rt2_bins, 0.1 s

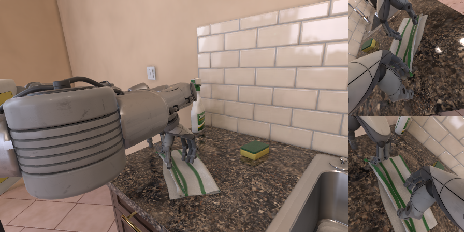R 577 146 954, -11 -11 -99, 68 72 -15, 65, tips 12 11 134, 24 91 135, 6 92 135, -12 92 132. L 491 304 932, -14 9 -99, -82 54 16, 49, tips 13 -18 134, 25 -84 136, 6 -84 136, -11 -84 131. Camera 596 -445 1284, -3 96 -28, 100 1 -7

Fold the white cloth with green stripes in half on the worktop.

0 128 128 128 128 128 128 103 130 142 128 129 140 126 128 136 128 128 133 128 128 128 128 128 128 128 129 128 128 128 128 128 128 128 128 128 128 128 128
